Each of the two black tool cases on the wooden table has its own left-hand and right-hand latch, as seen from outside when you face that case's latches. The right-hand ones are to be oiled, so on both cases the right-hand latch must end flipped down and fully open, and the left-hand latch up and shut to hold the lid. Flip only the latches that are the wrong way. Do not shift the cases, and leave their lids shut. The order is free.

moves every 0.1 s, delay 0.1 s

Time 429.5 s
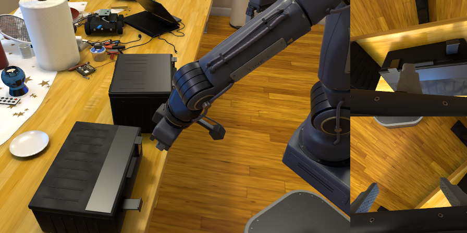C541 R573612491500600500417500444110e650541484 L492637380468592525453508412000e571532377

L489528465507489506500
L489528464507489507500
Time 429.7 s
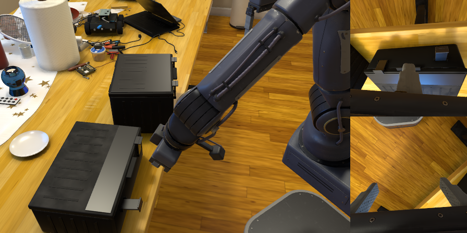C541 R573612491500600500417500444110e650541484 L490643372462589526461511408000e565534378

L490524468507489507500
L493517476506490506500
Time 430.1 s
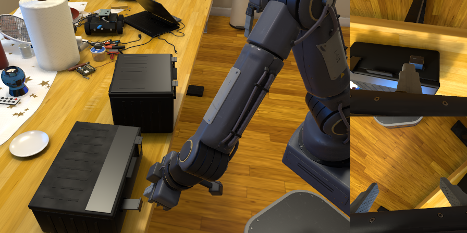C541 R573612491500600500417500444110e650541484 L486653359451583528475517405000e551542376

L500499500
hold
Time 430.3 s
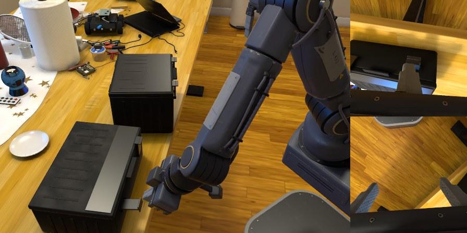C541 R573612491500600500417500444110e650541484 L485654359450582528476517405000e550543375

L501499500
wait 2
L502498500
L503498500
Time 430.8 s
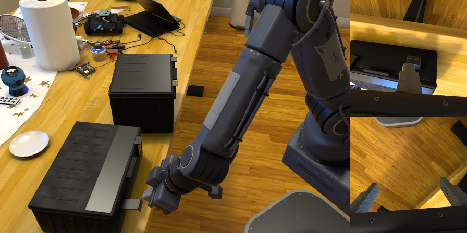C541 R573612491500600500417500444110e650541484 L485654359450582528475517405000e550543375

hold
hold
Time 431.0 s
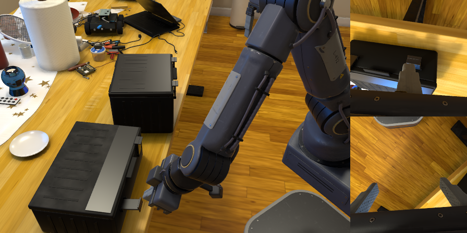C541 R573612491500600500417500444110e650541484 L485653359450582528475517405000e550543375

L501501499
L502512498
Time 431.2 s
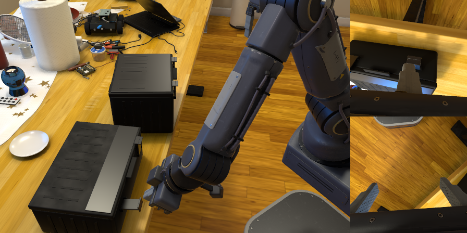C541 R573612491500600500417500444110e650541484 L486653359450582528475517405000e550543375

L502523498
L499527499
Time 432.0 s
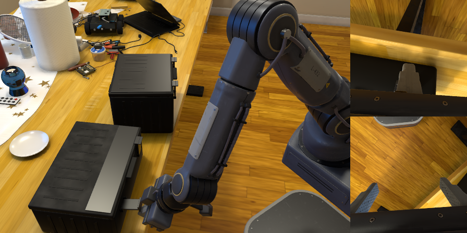C541 R573612491500600500417500444110e650541484 L481669359450582528475517405000e538554372

L499480501
L497482500
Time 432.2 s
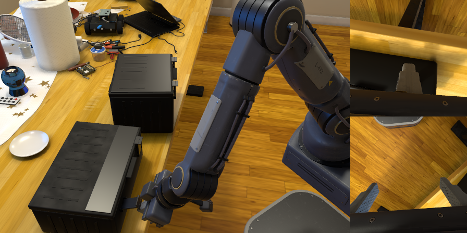C541 R573612491500600500417500444110e650541484 L481665359450582528476517405000e540551373

L494482500
L491483500
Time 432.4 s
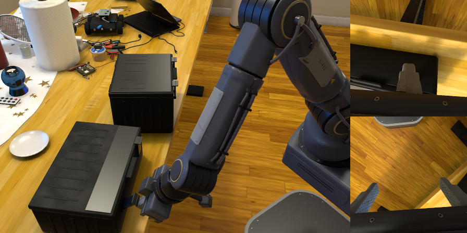C541 R573612491500600500417500444110e650541484 L480661359450582528475517405000e542549374

L490485501
L491490501
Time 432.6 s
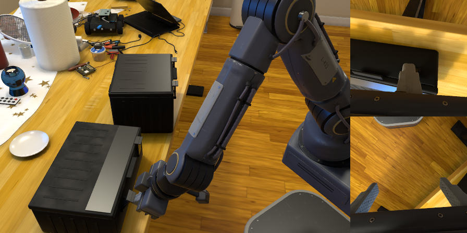C541 R573612491500600500417500444110e650541484 L478658359450582528475517405000e544548375

L492493501
L495496501
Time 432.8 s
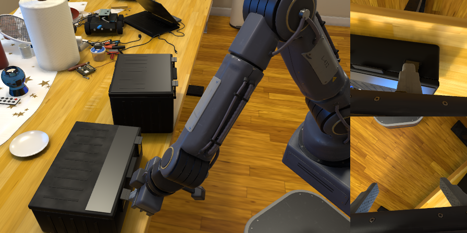C541 R573612491500600500417500444110e650541484 L476656359450582528476517405000e544547376

L498496500
L504496499
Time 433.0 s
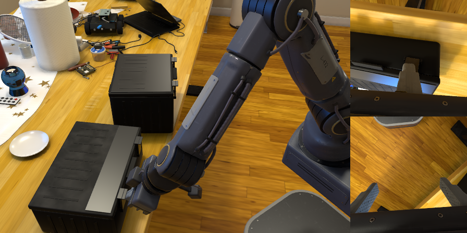C541 R573612491500600500417500444110e650541484 L474655360450582528476517405000e544548376

L510494501
L512490508498499496500
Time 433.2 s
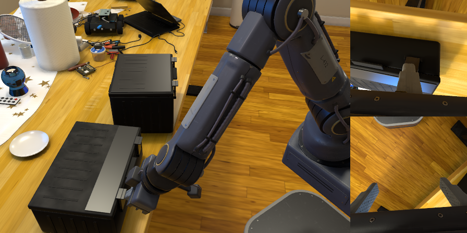C541 R573612491500600500417500444110e650541484 L475655359450582528475517405000e544547376

L511486518496499492500
L508484529495499489500
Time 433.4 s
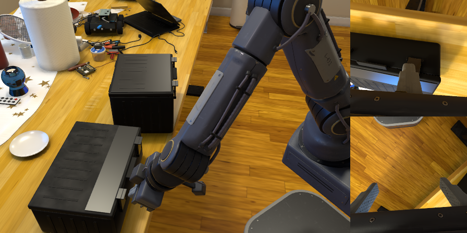C541 R573612491500600500417500444110e650541484 L477653361452584526476517404000e547545377

L504484536494499488500
L501485538493498488500
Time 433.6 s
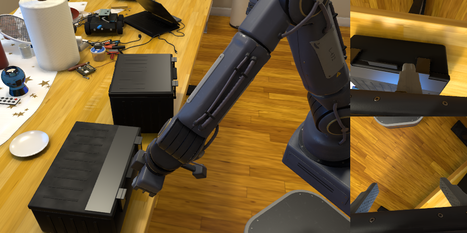C541 R573612491500600500417500444110e650541484 L479649367459588523478515404000e551541380

L499486538493498487500
L498488538494498486500
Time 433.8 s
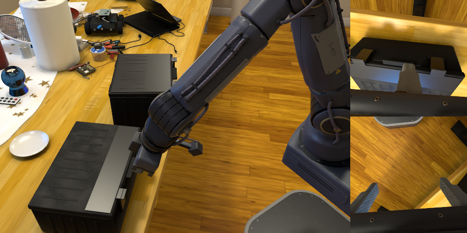C541 R573612491500600500417500444110e650541484 L479646376467593518481512403000e553539385

L498491538494498487500
L498494539493498487500
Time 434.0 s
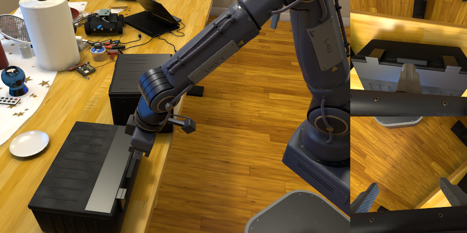C541 R573612491500600500417500444110e650541484 L478643384477596513483509402000e553539390

L498497539494499487500
L499501533495499489500
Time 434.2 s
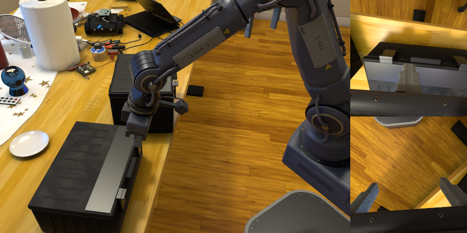C541 R573612491500600500417500444110e650541484 L478642393486599507485505401000e551541397

L500504524495499491500
L500503514497499494500
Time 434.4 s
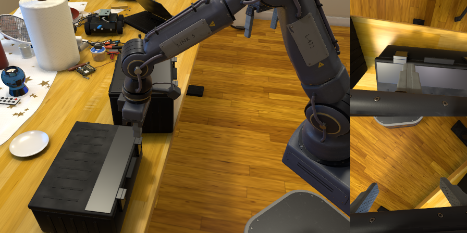C541 R573612492500600500417500444110e650541484 L477642400495600503486502401000e547543403

hold
hold
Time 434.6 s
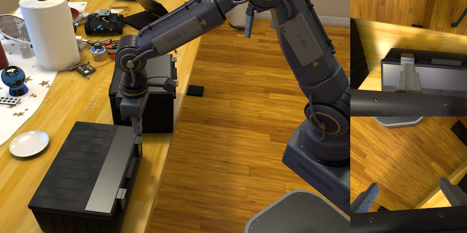C541 R573612491500600500417500444110e650541484 L477643404500600500487500401000e545546407

hold
L497509501
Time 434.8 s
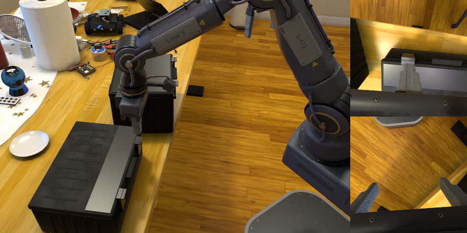C541 R573612491500600500417500444110e650541484 L477643404500600500487500401000e545546407

L493519502
L494519502500501500500
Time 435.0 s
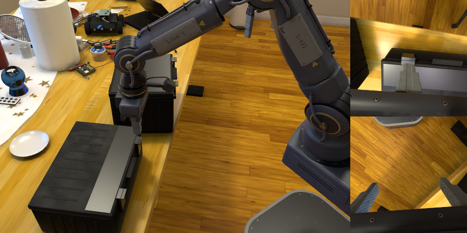C541 R573612491500600500417500444110e650541484 L476645404500600500487500401000e544547407

L498514501
L504507499
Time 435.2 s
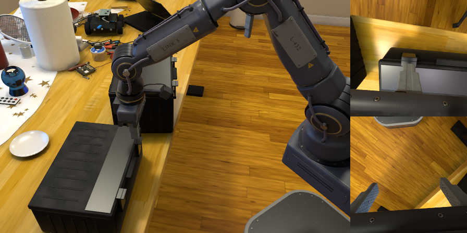C541 R573612491500600500417500444110e650541484 L474650405501600500486500401000e541550409

L509502498
L515501497
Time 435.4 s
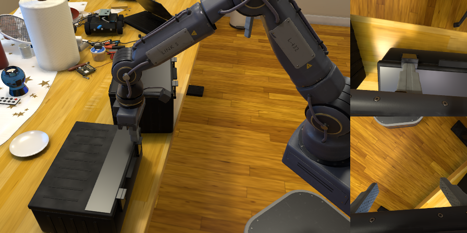C541 R573612491500600500417500444110e650541484 L474652405500600500486500401000e540550409

L520501496
L522503496
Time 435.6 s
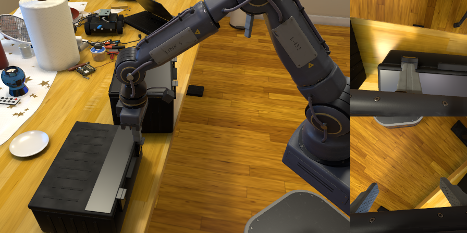C541 R573612491500600500417500444110e650541484 L477652404500600500486500401000e542549408

L520504497e508493501
L516506499
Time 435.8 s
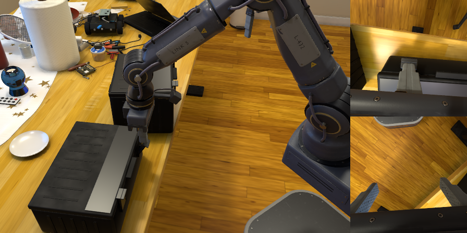C541 R573612491500600500417500444110e650541484 L481652404500600500486500401000e544547407

L514508500
L511510500
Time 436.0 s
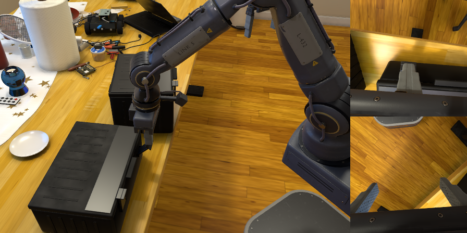C541 R573612491500600500417500444110e650541484 L485654403500600500486500401000e546546407

L508510500
L504509499
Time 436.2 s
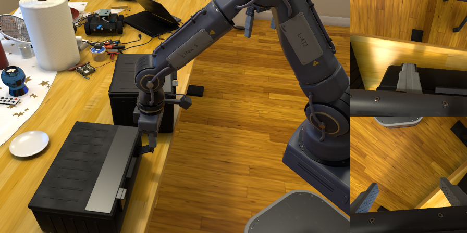C541 R573612491500600500417500444110e650541484 L487656403500600500486500401000e546545407

L502506499
L502497499
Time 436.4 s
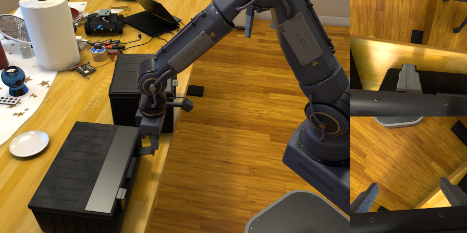C541 R573612491500600500417500444110e650541484 L488658403500600500486500401000e545546408

L503490500
L506481506500499500500
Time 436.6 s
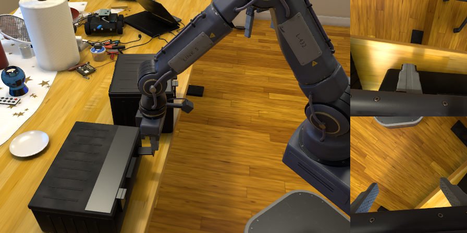C541 R573612491500600500417500444110e650541484 L488658403500600500486500401000e545546408

L509474515
L511468525500498500500
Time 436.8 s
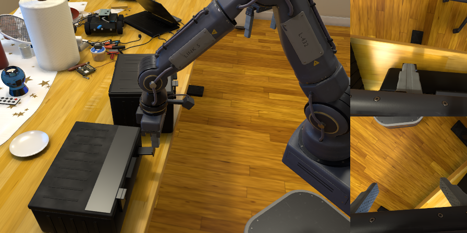C541 R573612491500600500417500444110e650541484 L489655404500600500487500401000e548544407

L512466533500498500500
L511468537500498500500
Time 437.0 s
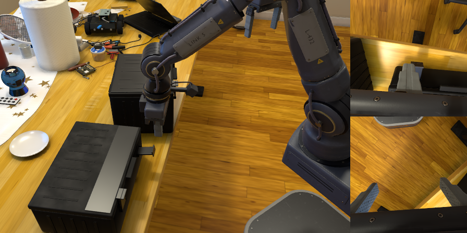C541 R573612491500600500417500444110e650541484 L491648409500600500488500401000e553540407

L509470540500498500500
L509471543500498500500
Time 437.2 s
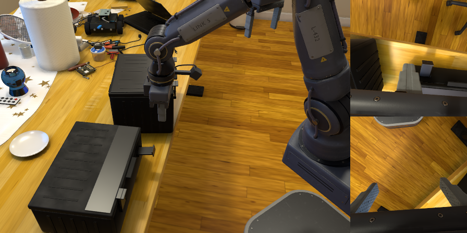C541 R573612491500600500417500444110e650541484 L493641418500600500489500401000e557538407

L510473543500498500500
L510475546500498500500
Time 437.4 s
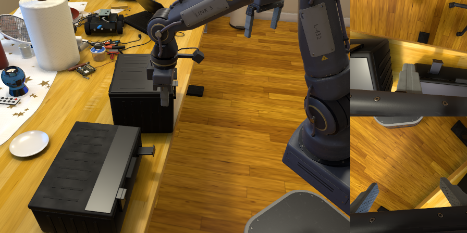C541 R573612491500600500417500444110e650541484 L495635427500600500491500400000e561536408

L509479548500498500500
L508482549500498500500
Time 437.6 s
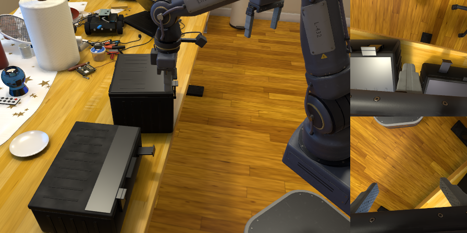C541 R573612491500600500417500444110e650541484 L497629437500600500493500400000e563536411

L508484548501498500500e505507527
L508486548501498500500e504509528
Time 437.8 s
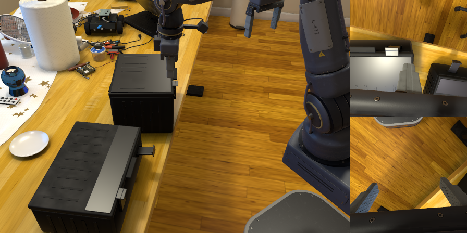C541 R573612491500600500417500444110e650541484 L499625448500600499494499400000e564537416

L508488550500498500500
L506494550500498500500
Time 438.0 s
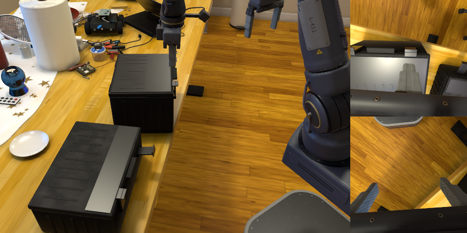C541 R573612491500600500417500444110e650541484 L500622459500600500496500400000e565539422

L504500550501498500500
L502508549501498500500
